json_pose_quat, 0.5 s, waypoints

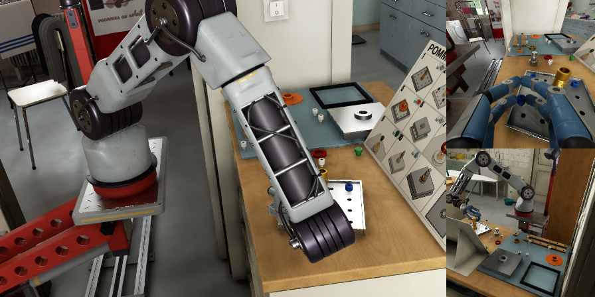R 657 -217 69, -1 93 -37, 100 1 -1, 0, tips 18 -6 146, 18 7 146, -18 15 147, -18 -13 146. Base. Camera 519 -952 600, 2 87 -48, 99 -8 -11
{"arm": {"position": [0.657, -0.217, 0.069], "rotation": [0.400, -0.584, -0.586, -0.394], "gripper": 0.000, "thumb": [0.018, -0.006, 0.146], "index": [0.018, 0.007, 0.146], "middle": [-0.018, 0.015, 0.147], "ring": [-0.018, -0.013, 0.146]}, "base": [0.000, 0.000, 0.000]}

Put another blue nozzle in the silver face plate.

{"arm": {"position": [0.659, -0.226, 0.060], "rotation": [0.399, -0.585, -0.586, -0.394], "thumb": [0.018, -0.004, 0.145], "index": [0.018, 0.003, 0.144], "middle": [-0.018, 0.009, 0.145], "ring": [-0.018, -0.008, 0.144]}}
